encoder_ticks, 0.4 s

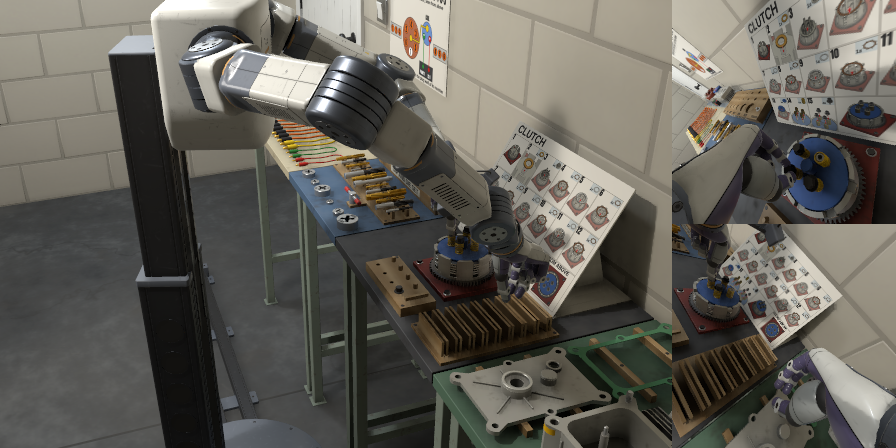R joints 103 51 -145 90 -38 13 129, 567 -297 1021, 0 0 -100, 71 70 0, 10, tips 15 34 124, 23 59 125, 6 59 126, -10 40 66, -21 39 59. L joints 63 5 -95 79 46 -109 147, 506 29 976, -1 -1 -100, -33 -94 1, 0, tips 16 -36 124, 16 -58 125, 7 -44 71, -10 -40 63, -21 -39 57. Torso joints 899. Base. Camera 290 -1412 1746, -2 89 -46, 100 1 -2
3224,2628,401,3074,1610,2197,3521,10,15,34,124,23,59,125,6,59,126,-10,40,66,-21,39,59,2770,2109,964,2948,2570,803,3719,0,16,-36,124,16,-58,125,7,-44,71,-10,-40,63,-21,-39,57,899,0,0,2048

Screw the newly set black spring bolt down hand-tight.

3220,2628,404,3070,1611,2199,3519,10,16,35,124,23,59,125,6,59,126,-10,40,66,-21,39,59,2820,2180,871,3091,2488,942,3529,0,20,-69,107,22,-25,108,7,-44,66,-10,-40,59,-21,-39,55,899,0,0,2048
